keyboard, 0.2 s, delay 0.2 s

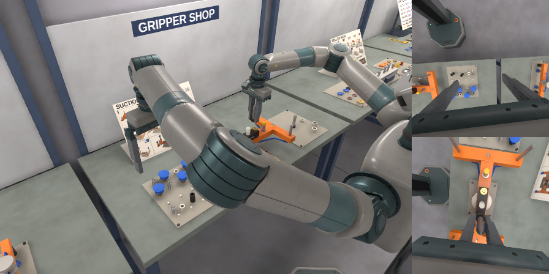R 211 686 1074, 1 100 0, -61 0 79, 25. L -140 512 604, 0 100 0, -73 0 -69, 128. Base. Camera 887, -1 59 81, 100 2 0

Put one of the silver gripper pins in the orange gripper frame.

R> a35 f1 s26 q8 x25
